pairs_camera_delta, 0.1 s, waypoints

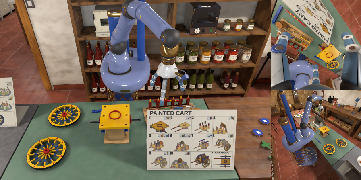R 135 4 945, 1 80 60, -97 14 -18, 142, tips 0 -82 147, 71 41 147, -71 41 147. Base. Camera 937, -2 -80 -60

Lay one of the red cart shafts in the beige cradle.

position x=+0 y=+26 z=-4 rotation rx=+0.1 ry=+15.1 rz=+10.7 index index_x=+0 index_y=+0 index_z=+0 middle middle_x=+0 middle_y=+0 middle_z=+0 | base forward=+0 left=+0 turn_left=+0.0
